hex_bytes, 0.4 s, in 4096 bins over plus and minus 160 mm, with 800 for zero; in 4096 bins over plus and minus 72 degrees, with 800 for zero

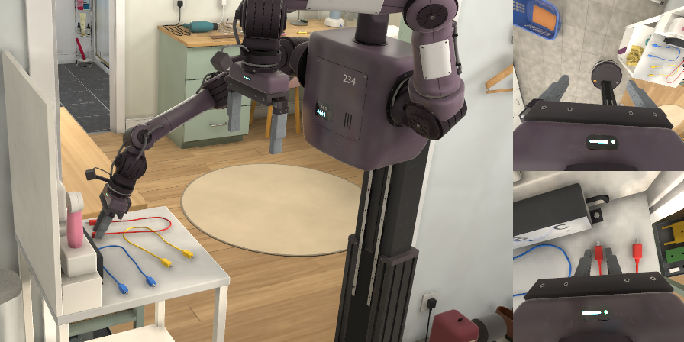R -358 950 1692, -39 91 -14, -34 0 94, 26. L 29 441 1162, 0 100 0, -61 0 79, 110. Base. Camera 968, 3 40 92, 100 -7 0

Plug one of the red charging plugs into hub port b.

7F57FC815800800800FF7800800800800800800000800800800
